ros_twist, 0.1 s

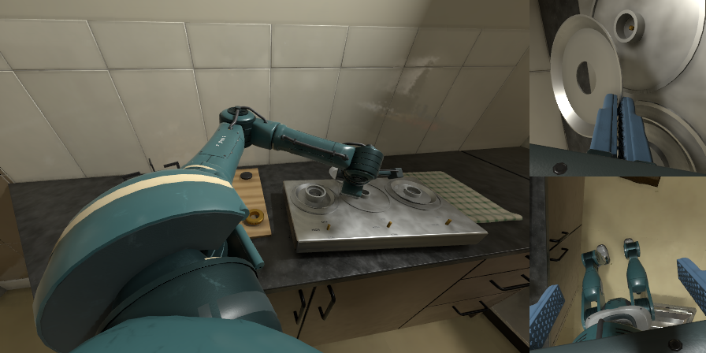R 403 -107 479, 0 0 -100, 0 -100 0, 110. L 537 340 152, 56 40 -73, -59 -42 -69, 4. Base. Head 60 34. Camera 73 77 495, 41 72 -56, 87 -50 0

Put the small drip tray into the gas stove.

right_twist: {linear: {x: 0.000, y: 0.000, z: 0.000}, angular: {x: 0.00, y: 0.00, z: 0.00}}
right_gripper: {position: 0.110}
left_twist: {linear: {x: 0.048, y: -0.077, z: -0.015}, angular: {x: -0.01, y: 0.00, z: -0.70}}
left_gripper: {position: 0.000}
cmd_vel: {linear: {x: 0.000, y: 0.000}, angular: {z: 0.00}}
head: {pan: 0.00, tilt: 0.00}
